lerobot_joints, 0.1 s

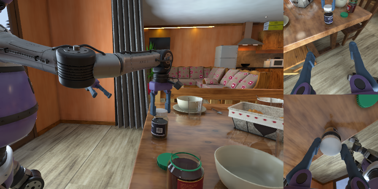R joints 66 53 -56 62 71 -95 103, 570 -506 116, 1 0 -100, -99 15 -1, 57. L joints 73 10 -92 94 -125 32 -143, 458 -186 143, 23 -80 -55, -88 -41 22, 100. Torso joints 232. Camera 119 -955 317, 60 77 -21, 79 -62 0
{"right_j1.pos": 65.8, "right_j2.pos": 52.8, "right_j3.pos": -56.4, "right_j4.pos": 62.5, "right_j5.pos": 70.7, "right_j6.pos": -94.9, "right_j7.pos": 103.4, "right_grip.pos": 57, "left_j1.pos": 73.1, "left_j2.pos": 9.9, "left_j3.pos": -91.8, "left_j4.pos": 94.3, "left_j5.pos": -124.7, "left_j6.pos": 32.1, "left_j7.pos": -142.9, "left_grip.pos": 100, "t1.pos": 231.6}

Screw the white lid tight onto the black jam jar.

{"right_j1.pos": 65.8, "right_j2.pos": 52.9, "right_j3.pos": -56.4, "right_j4.pos": 62.2, "right_j5.pos": 71.0, "right_j6.pos": -95.0, "right_j7.pos": 128.6, "right_grip.pos": 47, "left_j1.pos": 64.9, "left_j2.pos": 6.9, "left_j3.pos": -92.3, "left_j4.pos": 87.7, "left_j5.pos": -139.0, "left_j6.pos": 19.8, "left_j7.pos": -147.3, "left_grip.pos": 100, "t1.pos": 229.1}
